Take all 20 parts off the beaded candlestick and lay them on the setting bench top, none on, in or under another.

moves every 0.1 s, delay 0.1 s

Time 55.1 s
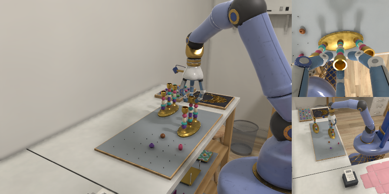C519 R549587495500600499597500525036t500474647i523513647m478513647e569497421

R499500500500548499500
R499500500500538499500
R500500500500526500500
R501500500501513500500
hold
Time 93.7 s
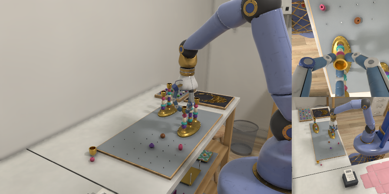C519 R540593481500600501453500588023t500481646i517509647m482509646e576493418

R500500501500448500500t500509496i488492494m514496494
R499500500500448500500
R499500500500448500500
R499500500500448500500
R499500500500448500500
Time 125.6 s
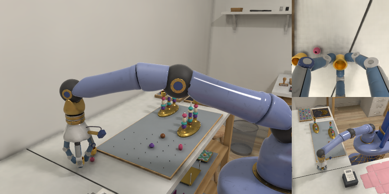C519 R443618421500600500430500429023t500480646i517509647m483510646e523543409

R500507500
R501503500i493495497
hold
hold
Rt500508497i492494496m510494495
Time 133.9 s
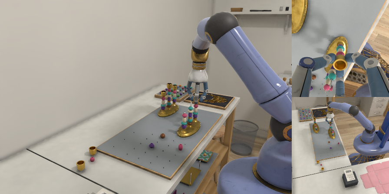C519 R558593509500600500578500438023t500481646i515510647m482508646e556509431

R500499499500450500500t500510496i489490493m515496494
R500499499500448500500t500511495i488488492m518496492
R500499499500448500500t500510495i489489493m516497493
R500499499500447500500t500512495i487489492m517496492
R500499500500448500500
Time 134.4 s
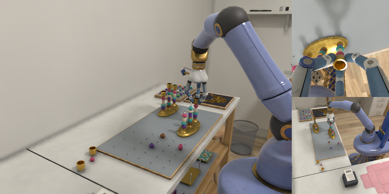C519 R558593509500600500597500525023t500481646i516510647m482509646e563505432

R501499500500448500500
R501499500500448500500e509496503
R501499500500448500500
R501500500500448500500
R501500500500448500500
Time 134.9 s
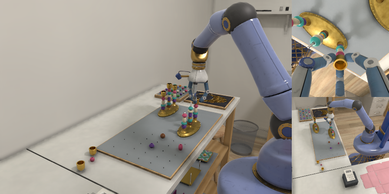C519 R558593509500600500534500594022t500481646i516509647m482509646e569502434

R500499500500448500500
R500499500500448500500
R501500501500448500500
R501500501500448500500
R501499501500448500500
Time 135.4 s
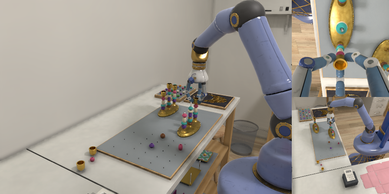C519 R558593509500600501441500581022t500481646i517509647m483510646e575501435

R500499501500448499500
R500500501500448499500
R500500501500448500500
R500499501500448500500
R500500500500448500500
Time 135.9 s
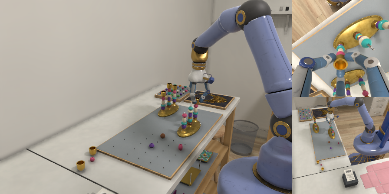C519 R558593509500600500400500497022t500481646i517509647m484510646e580500437

R500500500500448500500
R500500500500448500500
R500500500500448500500
R500499500500448500500t500511495i484490491m515494493
R500499500500453500500
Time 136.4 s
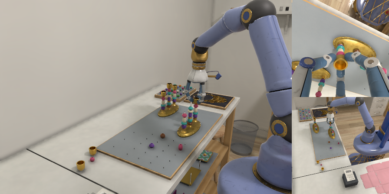C519 R558593509500600500446500416022t500482646i517509647m483510646e585500439

R500500500500464500500
R500500500500477500500
hold
R500500500500498501500
hold
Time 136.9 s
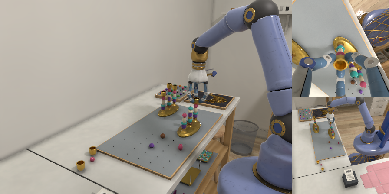C519 R558593509500600500490500400022t500482646i517509647m483510646e587500440

R500500500500500500500
Rt500506498i492495496m508497497
Rt500501500i499500500m501500500
Rt500499500i501500500m499500500
Rt500498500i501501500m499501500
Rt500498499i502501499m498501499
Rt500497500m498502500
Rt500497500i503502500m497502500
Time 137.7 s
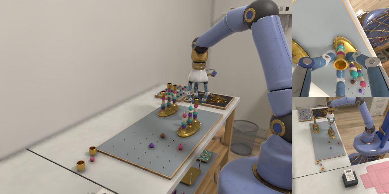C519 R557593509500600500490500400028t500479646i519510647m481511646e587500440

Rt500497500i503502500m498501500
Rm499500500
Ri501501500
R500499500500504500500
R500499500500510500500m499500500
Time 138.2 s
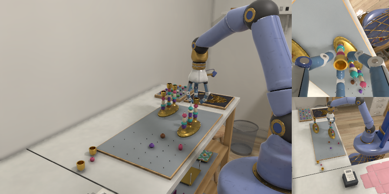C519 R558593509500600500490500401034t500475646i522512647m479513646e587500440

R500499500500517500500
R500500500500523500500
R500500500500532500500
R500500500500544500500
R500499500500552500500e488500495
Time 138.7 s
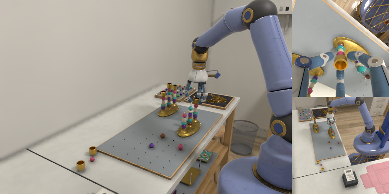C519 R558593509500600500447500415035t500475646i522512647m478513646e586500439

R500499500500554500500
R499500499500555500500
R500500500500555500500
R500500500500555500500
R500500500500554500500
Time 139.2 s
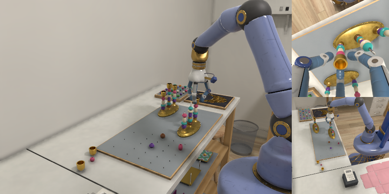C519 R558593509500600501400500500035t500475646i522512647m478513646e580500437

R500500500500554500500
R501500500500555500500
R500500500500555500500
R500500500500554500500
R500500500500554500500
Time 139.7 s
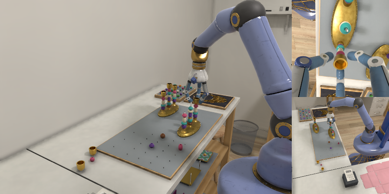C519 R558593509500600500448500586035t500475646i522512647m478513646e576501436

R500500500500555500500
R500500500500555500500
R500500500500555500500
R500499500500554500500
R500500500500554500500e486505495
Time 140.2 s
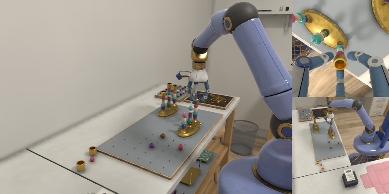C519 R558593509500600500546500589035t500475646i522512647m478513646e570502434

R500500500501555500500
R500500500501555500500
R500500500500555500500
R500500500500554500500
R500500500500554500500
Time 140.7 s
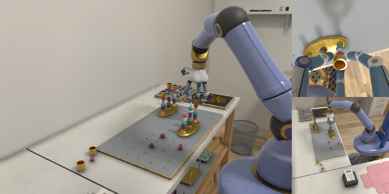C519 R558593509500600500600500507035t500475646i522512647m478513646e563505432

R500499500500555500500
R500500500500549500500
R500500500500538500500
R500500500500524500500e490506498
R500500500500510500500
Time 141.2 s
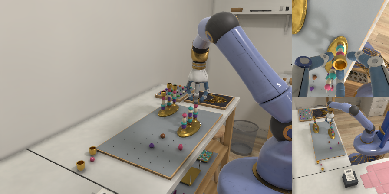C519 R558593509500600500571500429035t500475646i522512647m478513646e556509431

hold
hold
Rt500504500i496498500m503498500
hold
Rt500504500i496498500m503498500
Rt500504500i496498500m503498500
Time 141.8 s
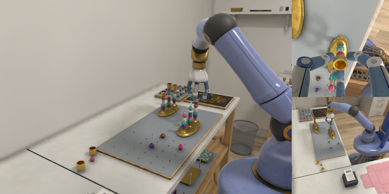C519 R558593509500600500567500426029t500478646i520511647m480512646e554510431

Rt500504500i496498500m503498500
Rt500499500i498499500m499500500
R500500500500494500500t500503498i495497497m504498498
R500500500500484500500t500507497i491495495m509495496
R500500500500471500500
R500499500500458500500i493495496
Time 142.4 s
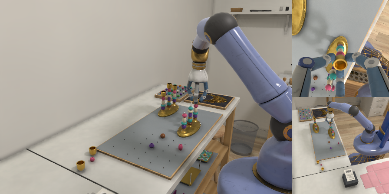C519 R558593509500600500575500434024t500480646i516510646m481510646e555509431

R500499500500450500500i493494496
R500500499500448500500t500508497i491493496m511496496
R500499499500448500500t500509496i490493495m512495495
R500499500500448500500
R501500500500448500500i489493494
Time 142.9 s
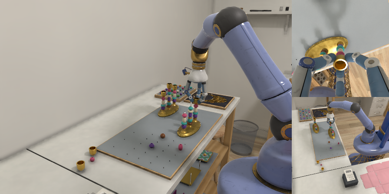C519 R558593509500600500599500516023t500481646i517509646m482510646e563505432

R501500500500449500500
R501500500500449500500
R501499500500448500500
R501500500500448500500
R501500500500448500500
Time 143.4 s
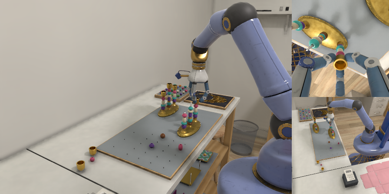C519 R558593509501600500542500591023t500481646i517509646m482510646e570502434

R501500500500448500500
R501500500499448500500
R501500501499449500500
R500500501500448500500
R500500500500448500500
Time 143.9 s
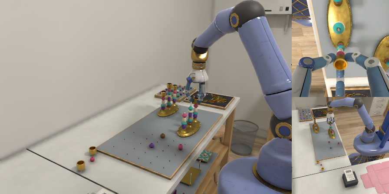C519 R558593509500600500449500586023t500481646i517509646m483510646e576501436

R500500501500448500500e506499502
R500500501500448500500
R500500500500448500500
R500500500500448500500
R500500500500448500500
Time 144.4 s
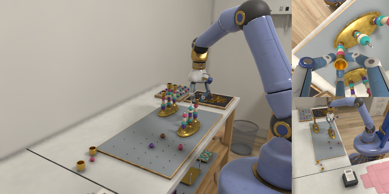C519 R558593509500600501400500506023t500481646i517509646m483510646e580500437

R500500500500448500500
R500500500500449500500
R500500500500448500500
R500500500500448500500
R500500500500454500500
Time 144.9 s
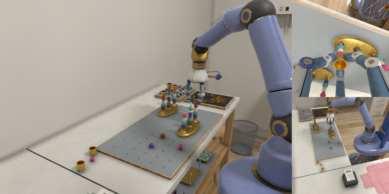C519 R558593509500600500439500421023t500481646i517509646m483510646e585500439

R500500500500464500500
R500500500500477500500
hold
R500500500500498500500
hold
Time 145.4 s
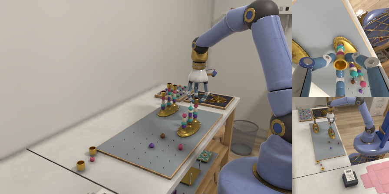C519 R558593509500600500490500401023t500481646i517509646m483510646e587500440

hold
Rt500505498i494496497m506497497
Rt500499500i499500500m501500500
Ri501500500m499500500
Rt500498500i501501500m499501500
Rt500498500i502501500m498501500
Rt500497500i502501500m498501500
Ri502501500m498501500
Rt500498500i502501500
Ri502501500m499501500
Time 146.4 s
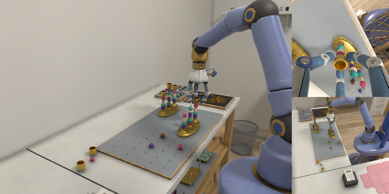C519 R558593509500600500490500400032t500476646i520511646m479512646e587500440

Rt500499500
R500499500500504500500i501501500
R500499500500510500500
R500499500500517500500
R500500500500523500500
R500500500500532500500
